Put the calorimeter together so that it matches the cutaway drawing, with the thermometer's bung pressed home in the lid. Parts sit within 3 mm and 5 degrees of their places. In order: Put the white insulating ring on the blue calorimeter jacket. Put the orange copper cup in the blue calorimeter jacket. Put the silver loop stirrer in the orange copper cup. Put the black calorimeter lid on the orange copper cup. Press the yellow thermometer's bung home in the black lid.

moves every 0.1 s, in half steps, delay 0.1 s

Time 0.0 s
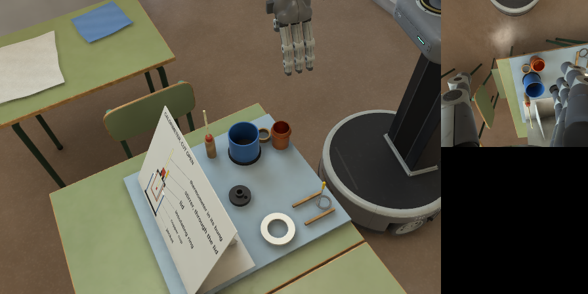C554 R534687472500600500524500403152t500408676i530590678m500590678r470590678e616569500

hold
B505500500
B518500500
B533500500
B544500500
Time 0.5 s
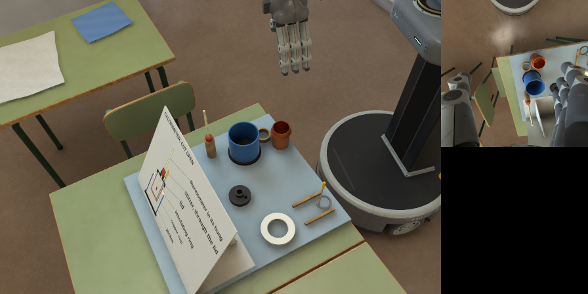C554 R528687471499600500524500403152t500408676i530590678m500590678r470590678e609569498

B547500500
B541500500
B529500500
B513500500
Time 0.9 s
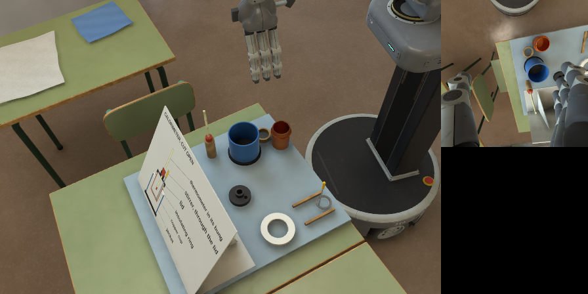C554 R510687466500600500524500403152t500408676i530590678m500590678r470590678e591569494

hold
hold
hold
hold
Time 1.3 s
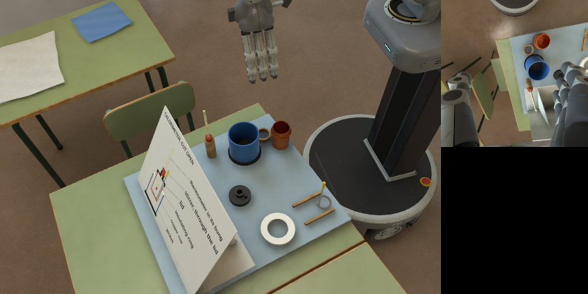C554 R510687466500600500524500403152t500408676i530590678m500590678r470590678e591569494

hold
hold
R487494480498512497500
R474490459495524496500
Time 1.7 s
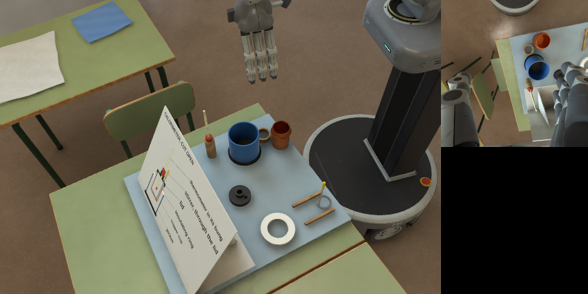C554 R509686465501600499520499402152t500408676i530590678m500590678r470590678e590570493

R468488444494530495500
R468488439491534494500
R466488435491536494500
R468488434489536496500
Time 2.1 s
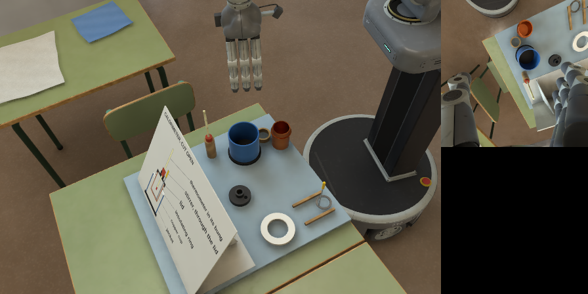C554 R501684451504600493494493400152t500408676i530590678m500590678r470590678e582574489

R469486436490536497500
R471484439489536498500
R470486440489534498500
R468486439489534498500
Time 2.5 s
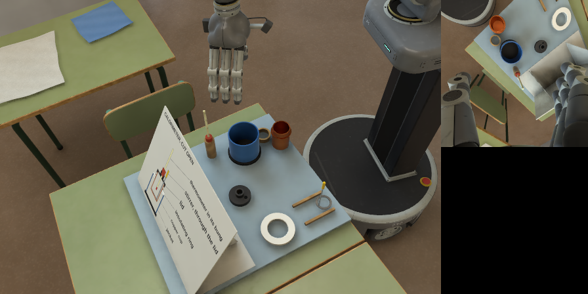C554 R496681439503599486470487405152t500408676i530590678m500590678r470590678e578576486

R467488437488536501500
R467488437488536501500
R467490437488536501500
R464490437488534501500
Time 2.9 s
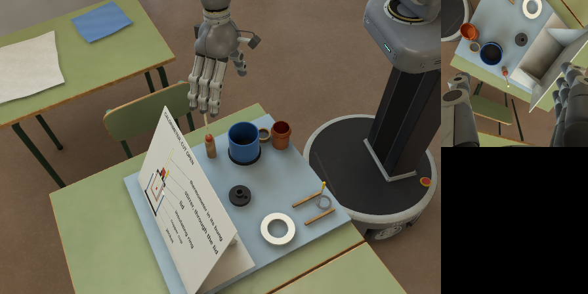C554 R487678423498597477443480421152t500408676i530590678m500590678r470590678e573581480

R463488438488534504500
R463486438489536506500
R466488438489536506500
R464490437489536506500
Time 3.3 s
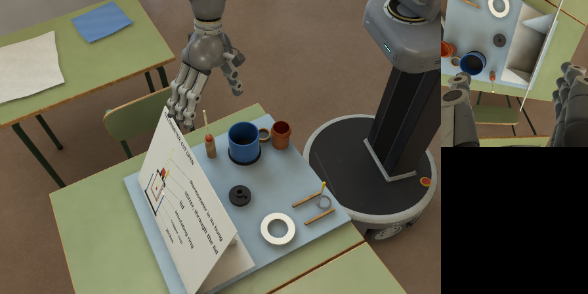C554 R479675409489595471424474441152t500408676i530590678m500590678r470590678e571584474

R462490436489536506500
R462488436490534507500
R464488439492534509500
R464488439492536509500
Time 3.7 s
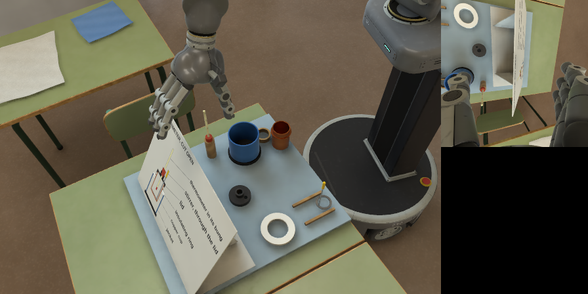C554 R470673395478593469412467465152t500408676i530590678m500590678r470590678e569589465

R463488438492536509500
R462488436493536510500
R461490439493536510500
R462492443493534510500
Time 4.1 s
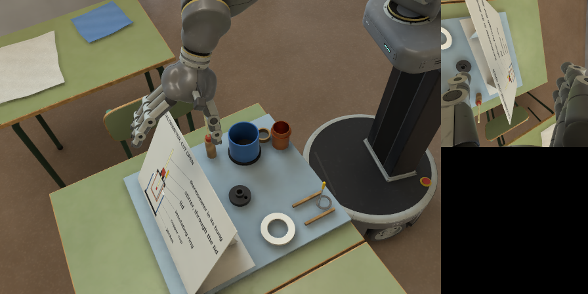C554 R462670381465589473408461493152t500408676i530590678m500590678r470590678e569597454

R466494455494526509500
R474496469496518508500
R486496485499510506500
hold
